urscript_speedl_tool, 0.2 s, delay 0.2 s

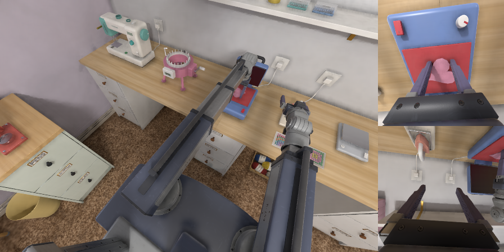R 486 537 476, 43 36 83, -89 0 46, 80. L 296 693 668, 1 100 0, -85 0 53, 48. Camera 761, 0 85 53, 100 0 0

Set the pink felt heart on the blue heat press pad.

speedl(in_tool([0.000, 0.000, 0.000, 0.00, 0.00, 0.00]), a=5) # right
rq_move(0) # right
speedl(in_tool([-0.003, -0.004, 0.000, 0.00, 0.00, 0.00]), a=5) # left
rq_move(55) # left
